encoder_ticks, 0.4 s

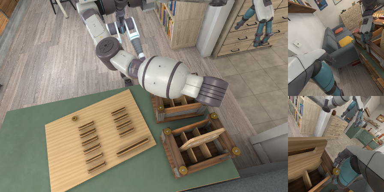R joints 125 -2 -77 40 114 -85 -71, 868 198 912, 0 0 -100, -37 93 1, 29, tips 22 36 152, 33 84 154, 9 85 154. L joints 83 72 -13 110 72 -93 24, 679 498 1046, 0 1 -100, -100 -1 0, 119, tips 21 14 152, 30 -130 154, 6 -130 154. Torso joints 280. Camera 1089 -155 1523, -49 11 -86, 34 94 -7
3467,2026,1177,2499,3343,1081,1246,29,22,36,152,33,84,154,9,85,154,2991,2864,1896,3305,2862,984,2317,119,21,14,152,30,-130,154,6,-130,154,280

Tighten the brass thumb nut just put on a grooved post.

3468,2024,1176,2497,3342,1080,1247,31,21,32,153,33,83,155,9,84,155,2991,2864,1896,3305,2862,984,2317,119,21,14,152,30,-130,154,6,-130,154,280
